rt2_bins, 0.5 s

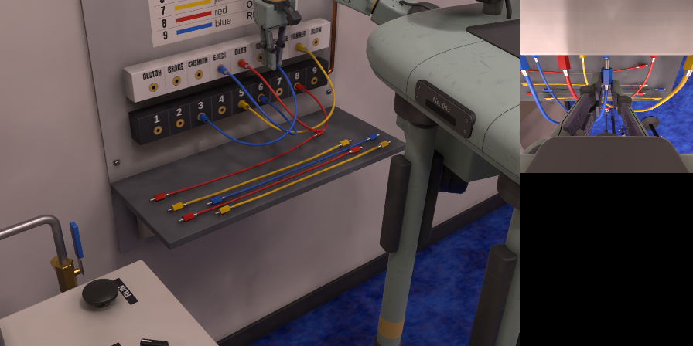R 760 109 1047, 4 1 -100, 26 -97 0, 14. Base. Camera -605 657 1637, 80 -30 -53, -35 -94 -1

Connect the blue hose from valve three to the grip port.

0 134 130 127 127 129 133 255 128 128 128
